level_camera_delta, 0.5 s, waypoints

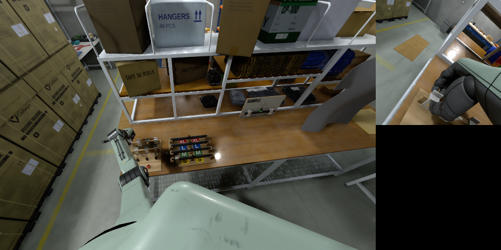R -452 836 566, 0 100 0, -13 0 99, 19, tips 19 34 148, 31 71 150, 8 72 149, -13 49 79. Base. Head -69 49. Camera 911, 0 75 66, 100 0 0

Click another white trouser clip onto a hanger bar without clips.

R504443498500500500483t502519495i498490497m499491497r500500494 B500500500
